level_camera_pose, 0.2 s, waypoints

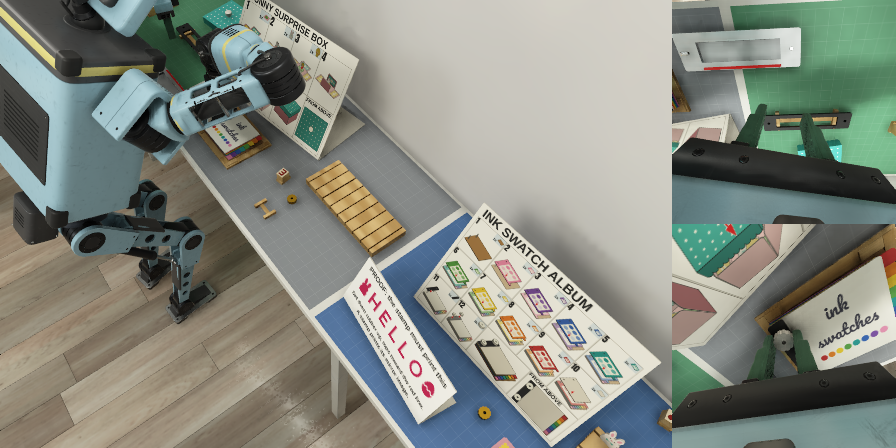R -308 1119 1111, -1 100 -1, 28 0 -96, 25. L -482 1018 1319, 0 100 0, -36 0 93, 46. Base. Camera 1168, 0 84 54, 100 0 0
R423780528499600499528500404025 L379755580500600500464500593046 B500500500

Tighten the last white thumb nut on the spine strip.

R423780528499600500480500402021
